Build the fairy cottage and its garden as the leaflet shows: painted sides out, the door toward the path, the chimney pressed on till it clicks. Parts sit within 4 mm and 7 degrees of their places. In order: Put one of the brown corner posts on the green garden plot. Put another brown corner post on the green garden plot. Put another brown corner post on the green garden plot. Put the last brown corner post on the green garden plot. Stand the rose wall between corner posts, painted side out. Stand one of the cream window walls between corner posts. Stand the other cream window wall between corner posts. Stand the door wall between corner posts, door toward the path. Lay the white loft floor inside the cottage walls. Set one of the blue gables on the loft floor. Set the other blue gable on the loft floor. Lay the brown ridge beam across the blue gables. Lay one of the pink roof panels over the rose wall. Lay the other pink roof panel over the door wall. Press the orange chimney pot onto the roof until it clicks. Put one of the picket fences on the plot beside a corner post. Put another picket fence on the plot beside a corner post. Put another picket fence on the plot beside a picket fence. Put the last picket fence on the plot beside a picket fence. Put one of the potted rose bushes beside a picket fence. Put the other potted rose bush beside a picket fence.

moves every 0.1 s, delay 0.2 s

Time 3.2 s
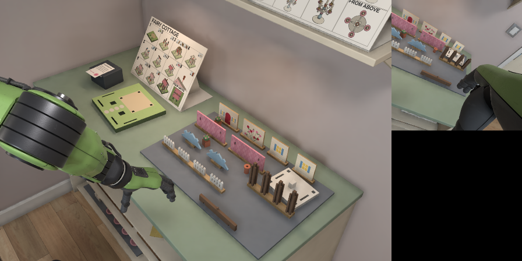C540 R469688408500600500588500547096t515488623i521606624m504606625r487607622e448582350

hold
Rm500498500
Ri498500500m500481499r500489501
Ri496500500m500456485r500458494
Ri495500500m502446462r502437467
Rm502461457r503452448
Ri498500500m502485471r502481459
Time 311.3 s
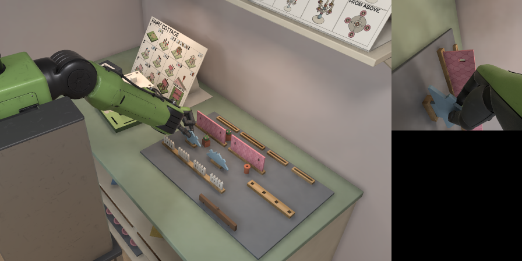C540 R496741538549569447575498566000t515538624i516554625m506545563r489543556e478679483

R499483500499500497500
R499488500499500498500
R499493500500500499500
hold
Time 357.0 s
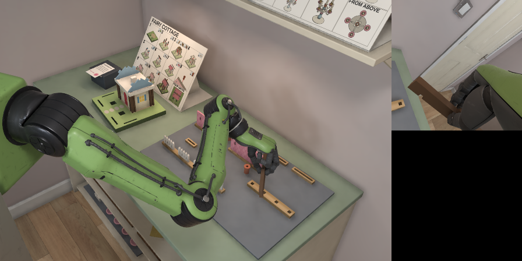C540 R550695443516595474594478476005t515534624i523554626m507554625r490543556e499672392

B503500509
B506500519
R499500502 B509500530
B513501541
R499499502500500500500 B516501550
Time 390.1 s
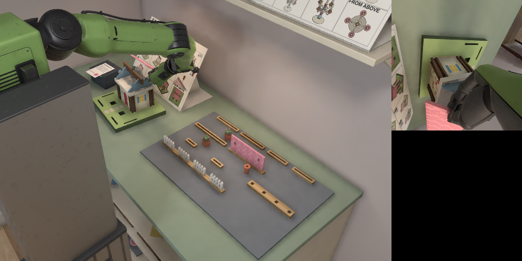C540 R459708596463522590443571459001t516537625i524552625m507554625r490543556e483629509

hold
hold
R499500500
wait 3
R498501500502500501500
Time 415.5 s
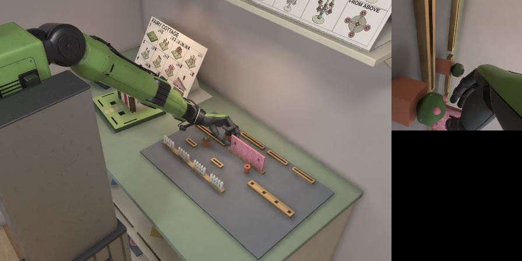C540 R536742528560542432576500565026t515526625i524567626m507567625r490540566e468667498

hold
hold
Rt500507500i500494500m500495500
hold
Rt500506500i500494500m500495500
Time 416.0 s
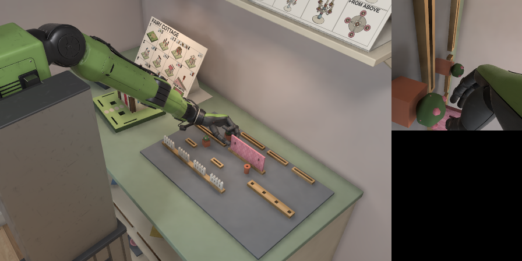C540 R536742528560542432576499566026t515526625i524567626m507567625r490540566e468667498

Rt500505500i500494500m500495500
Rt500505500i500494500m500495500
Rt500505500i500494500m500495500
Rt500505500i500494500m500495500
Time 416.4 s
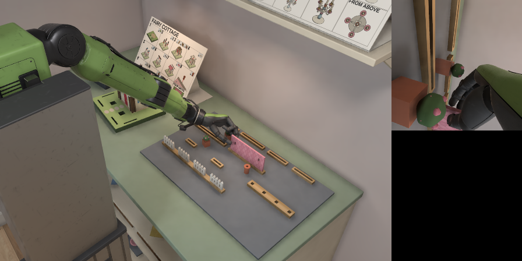C540 R536742528560542432576500566012t515534625i524560626m507561625r490540566e468667498

Rt500501499i499498499m500495500
Rt500500499i499499499m500494500
Rt500509497i499494498m499498498
Rt501518495i499491498m499497497r500500497
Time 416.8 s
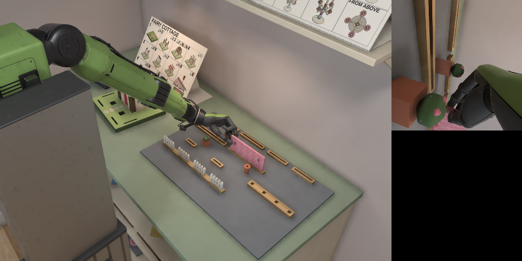C540 R536742528560542432576500566004t515537625i524555626m507555626r490540566e468667498

Rt502524492i498489497m499494496
Ri497488496m499492496r500500497
R500499500t502520492i496488495r500500497
R500497500499500499500
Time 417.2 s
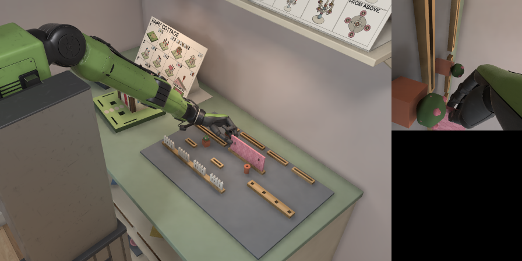C540 R536742528560542432576499566001t515539625i525555627m506555625r490540563e468667498

R500494500499500498500r500501497
R500492500498500497500
R500489500498501497500r500501497
R500486500498501496500
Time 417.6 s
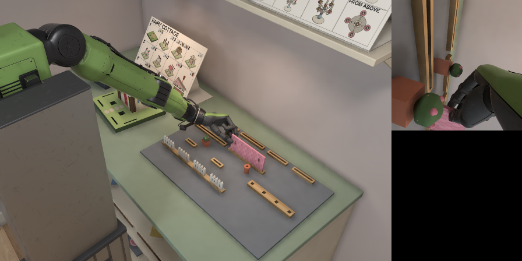C540 R536741528560541431575499566001t515539625i524554626m506555625r490540560e468667498

R500485500498501495500
R500486499498501495500m500491495r500501498
R500489499
R500494499499500498500
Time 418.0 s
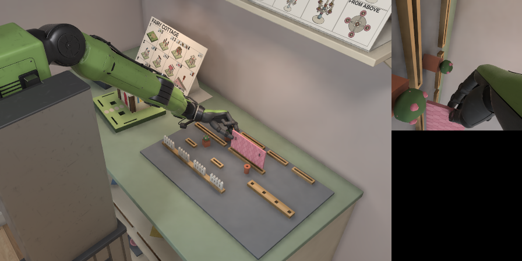C540 R536736528562536430576496565001t514539625i524554626m506555625r490541557e471665497

R499498500
hold
hold
R498497497499502498500
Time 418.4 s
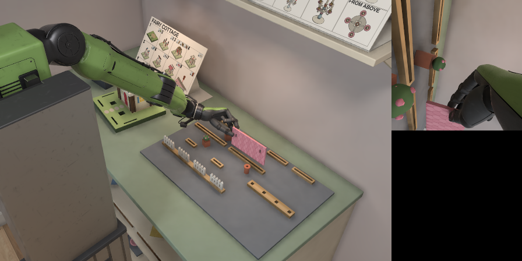C540 R536733528563533429576495565001t514539625i524554626m506556625r490542556e472664497

R495494493497504497500
R491490488495506495500
R488485485494509493500
R483481485492511492500
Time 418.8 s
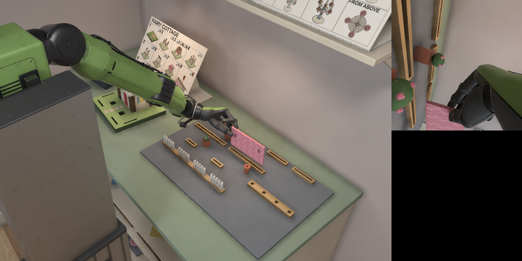C540 R534731526561529426578494562001t514539625i524554626m506556625r490542556e472664497

R477478489492513492500
R470477500492515495500
R466477513494517499500
R465478524496517504500
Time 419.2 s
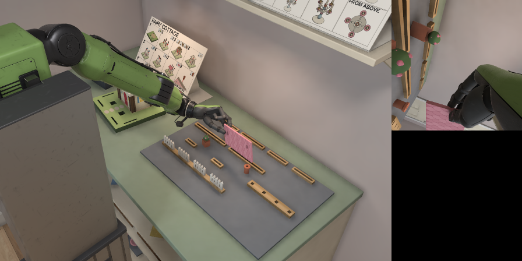C540 R526723521550515414587491549001t514539625i524554626m506556625r490542556e470665498

R465479528497516508500
R468480528498514511500
R471480527499513513500
R473481524500512515500
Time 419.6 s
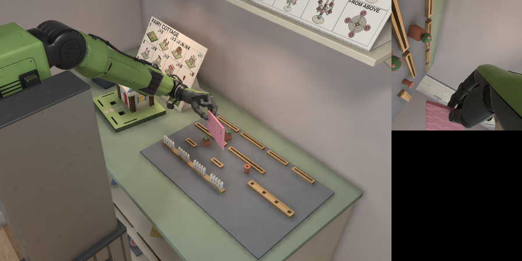C540 R510714531527513405596501527001t514539625i524554626m506556625r490542556e461663510

R473481521500511515500
R473484518499509516500
R474485516499507517500
R474486514499506518500
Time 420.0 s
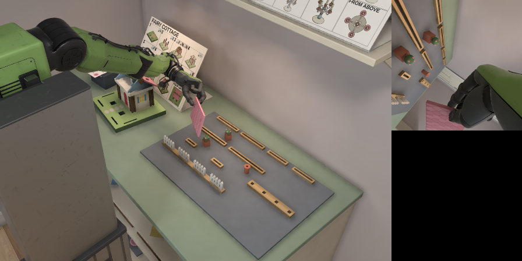C540 R498706540508516402597522511001t514539625i524554626m506556625r490542556e451656524

R474487513499504518500
R474488512499502518500
R474489512498501519500
R474489512498500519500
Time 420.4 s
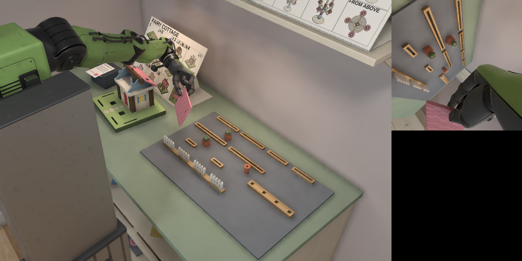C540 R486701547496515401588547504001t514539625i524554626m506556625r490542556e445647532

R474490512499498518500
R475491512499496518500
R474491511499495518500
R474492512499494518500
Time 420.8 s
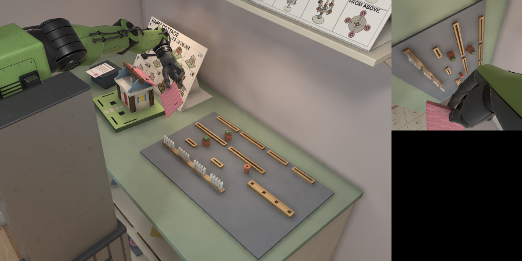C540 R476696552494512401572569504001t514539625i524554626m506556625r490542556e440640538

R475493513499492517500
R476493513499491516500
R475493514499491516500
R475492514500490516500e488491505
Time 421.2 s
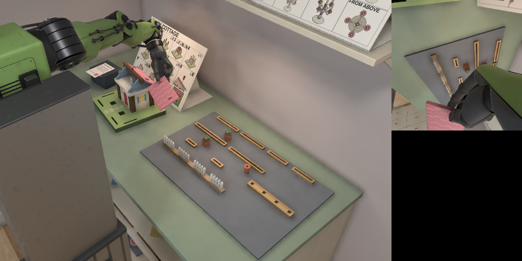C540 R465693557503510401551585510001t514539625i524554626m506556625r490542556e436635541

R475490514501490515500
R477488514503494511500
R482489513504498507500
R495493507504504499500
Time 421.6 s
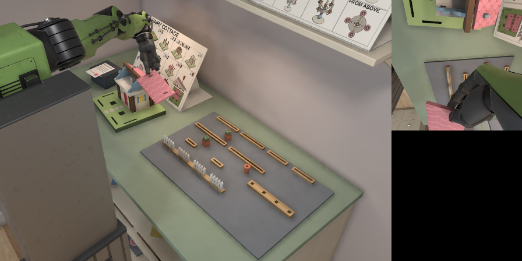C540 R455690564514512402529594516001t514539625i524554626m506556625r490542556e431631543

R507499500503509492500
R511502496502511490500t504520493m499490495r500501500
R510502496502509491500
R507501498501507493500
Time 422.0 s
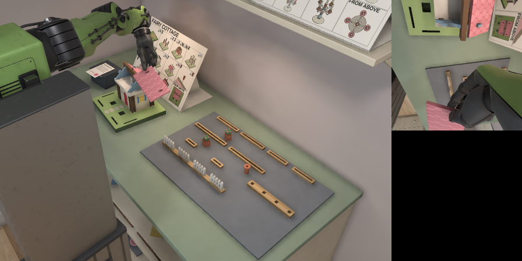C540 R454688566508518402534592519001t514539625i524554626m506556625r490542556e430629544

R504500499501504495500e503501499
R502499499501502497500
hold
R500500499
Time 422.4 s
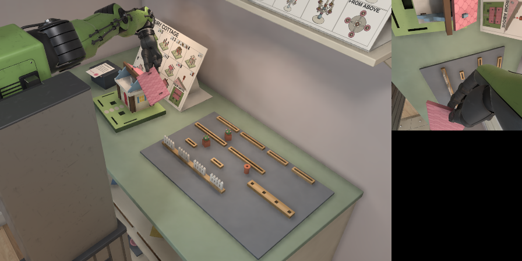C540 R456688565501519402544588518001t514539625i524554626m506555625r490543556e432630543

hold
R501500500
R506501499500499499500
R514502498500497497500
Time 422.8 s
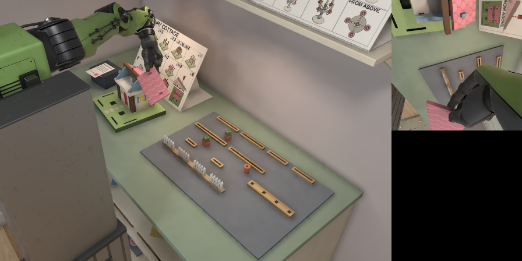C540 R456688565500519402544588518001t514539625i524554626m506555625r490543556e432629543

R522503498499495496500
R526503497499494495500
R523502498499495495500
R516501499499496496500
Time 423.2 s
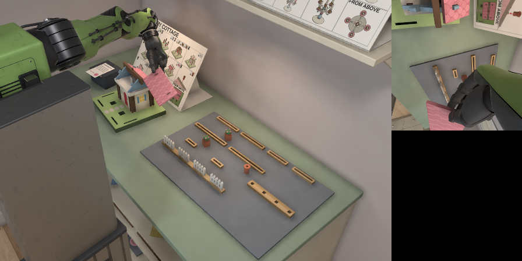C540 R463689565506519402547586520001t514539625i524554626m506555625r490543556e434632542

R508500499e503504498
hold
R500499500500499500500
hold
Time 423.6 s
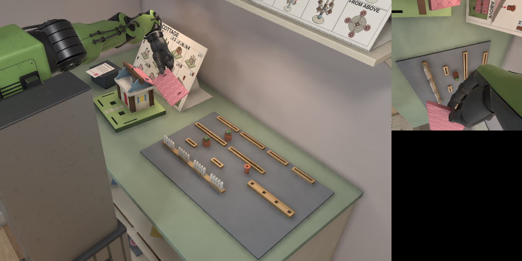C540 R470690564512518402550584521001t514539625i524554626m506555625r490543556e438636540

R500500500500500500500
hold
hold
B500500501
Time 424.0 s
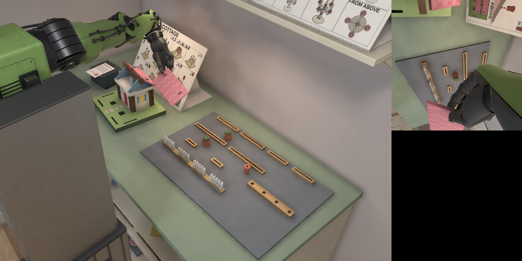C540 R470690564512518402550584522001t514539625i524554626m506555625r490543556e438636540

B500500507
B500500520
R498500500 B500500535
B500500549
R497499500 B500500559
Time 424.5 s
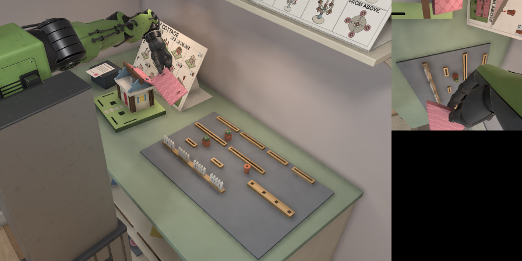C540 R467690566514518403549584523001t514539625i524554626m506555625r490543556e435636541

R498499500 B500500568
B500500573
R499500499 B499500576
B499500575
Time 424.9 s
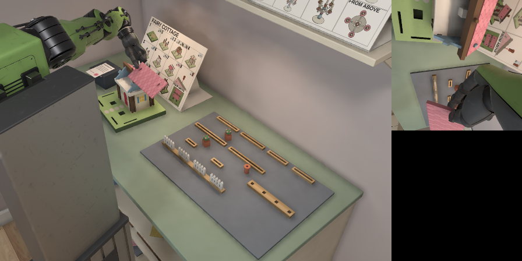C540 R441690575530518406545584531001t514539625i524554626m506555625r490543556e414636545

B499500572
B500500565
B500500556
R501499500 B500500545
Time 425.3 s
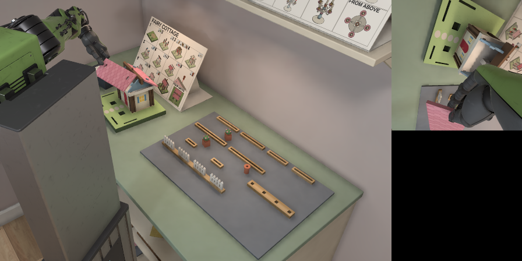C540 R405690580550518415537584540001t514539625i524554626m506555625r490543556e386636545

B499500532
R502499500 B499500517
R503500500 B501500504
R503500500 B507500494
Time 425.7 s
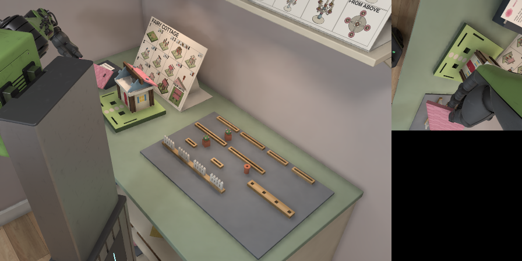C540 R383690579561518423531584544001t514539625i524554626m506555625r490543556e369636542

B514500486
B522500478
R498500500 B530499470
B537499463
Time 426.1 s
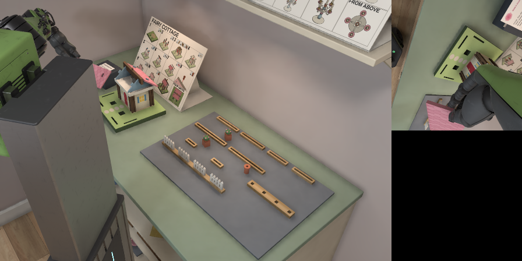C540 R382690580561518423531584544001t514539625i524554626m506555625r490543556e367636543

B543498458
B549498453
R500500500 B555497448
B561496445
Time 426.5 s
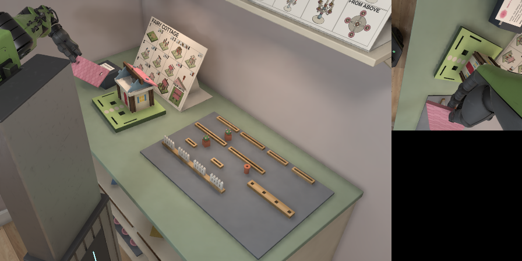C540 R382690585554518418535584541001t514539625i524554626m506555625r490543556e364636549

B565496442
B568496441
B570495438
B572495436
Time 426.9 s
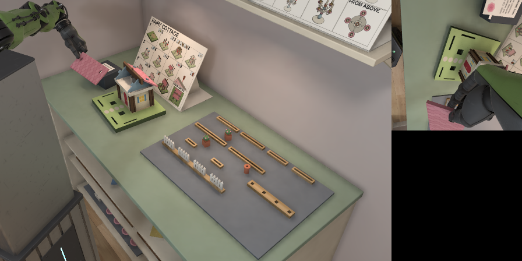C540 R384690593540518410541584535001t514539625i524554626m506555625r490543556e360636561

R501500500 B573495437
B574495437
Rt504521492 B573495437
B572495439
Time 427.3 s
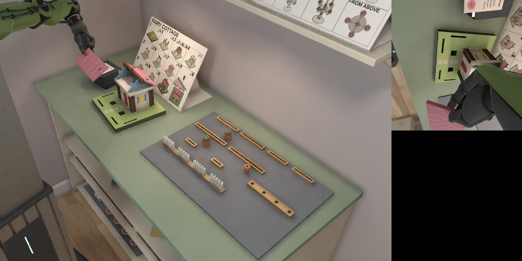C540 R388690602523518404547584527001t514539625i524554626m506555625r490543556e359636575

B570495442
B567496444
B563496448
B558496451
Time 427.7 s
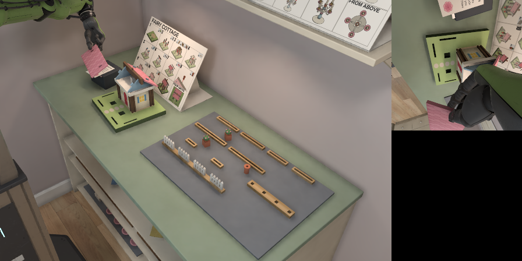C540 R393690611504518402551584517001t514539625i524554626m506555625r490543556e360635590

B553497455
B547497462
R500499499 B541498467
B534498472
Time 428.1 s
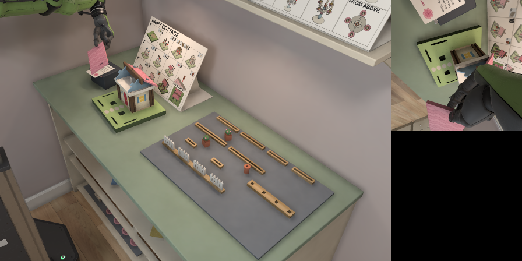C540 R399690618489518402553584509001t514539625i524554626m506555625r490543556e362635602

R499499499 B527498479
B520499486
R499500499 B512499493
hold
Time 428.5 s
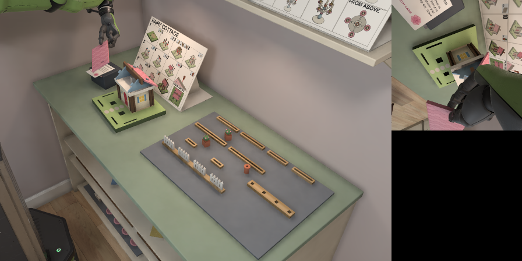C540 R402690621480518404554584504001t514539625i524554626m506555625r490543556e365636608

hold
hold
hold
hold
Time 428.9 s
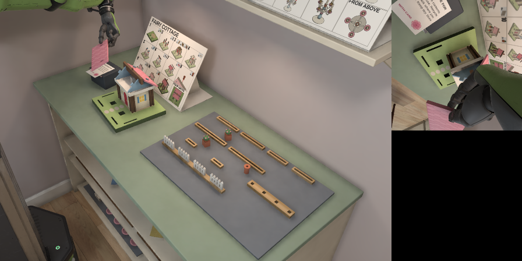C540 R402690623480518404554584504001t514539625i524554626m506555625r490543556e364636611

hold
hold
R500499499
hold
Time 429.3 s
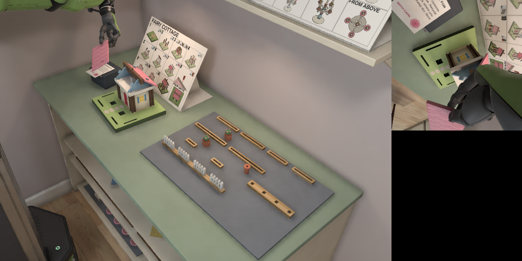C540 R402690623479518404554584504001t514539625i524554626m506555625r490543556e364636610

hold
R500500500 B500500500
R501503500499498498500
R503506499499497497500
